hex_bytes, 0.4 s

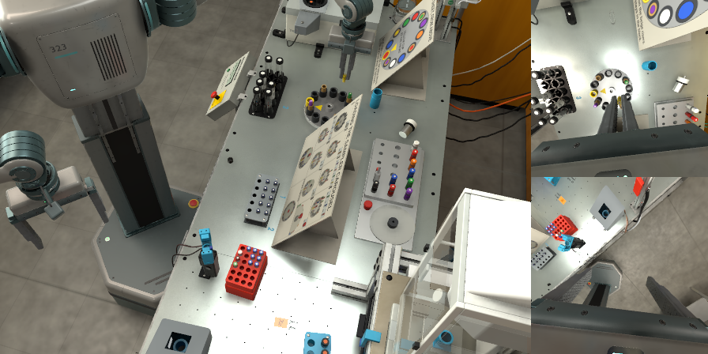R -412 949 505, 0 100 0, -90 0 -44, 128. L 250 1172 1178, 0 100 0, 96 0 -27, 10. Base. Camera 2254, 0 83 56, 100 0 0

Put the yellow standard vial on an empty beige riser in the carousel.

80080080080080080000097D5D2A1F800800800FFF800800800
